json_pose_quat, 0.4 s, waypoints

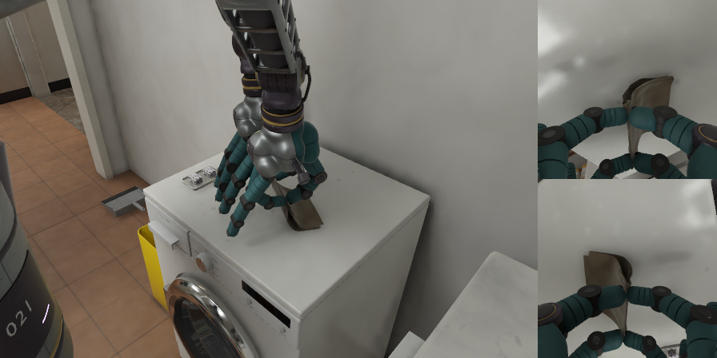R 583 369 929, 6 15 -99, -94 -31 -10, 0, tips 0 -17 208, 37 141 224, 0 11 211, -37 141 224. L 557 472 926, 13 -11 -99, 98 17 11, 0, tips 0 17 208, 37 -143 222, 0 -11 211, -37 -143 222. Camera 541 -377 1506, 0 83 -56, 100 0 0
{"right": {"position": [0.583, 0.369, 0.929], "rotation": [0.076, -0.810, 0.581, 0.021], "gripper": 0.000, "thumb": [0.000, -0.017, 0.208], "index": [0.037, 0.141, 0.224], "middle": [0.000, 0.011, 0.211], "ring": [-0.037, 0.141, 0.224]}, "left": {"position": [0.557, 0.472, 0.926], "rotation": [0.087, 0.644, 0.760, 0.000], "gripper": 0.000, "thumb": [0.000, 0.017, 0.208], "index": [0.037, -0.143, 0.222], "middle": [0.000, -0.011, 0.211], "ring": [-0.037, -0.143, 0.222]}}

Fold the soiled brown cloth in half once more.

{"right": {"position": [0.536, 0.357, 0.884], "rotation": [0.005, -0.808, 0.584, 0.083], "thumb": [0.000, -0.014, 0.207], "index": [0.037, 0.136, 0.226], "middle": [0.000, 0.007, 0.209], "ring": [-0.037, 0.135, 0.227]}, "left": {"position": [0.508, 0.461, 0.883], "rotation": [0.028, 0.638, 0.766, -0.077], "thumb": [0.000, 0.014, 0.207], "index": [0.037, -0.139, 0.225], "middle": [0.000, -0.007, 0.209], "ring": [-0.037, -0.138, 0.225]}}
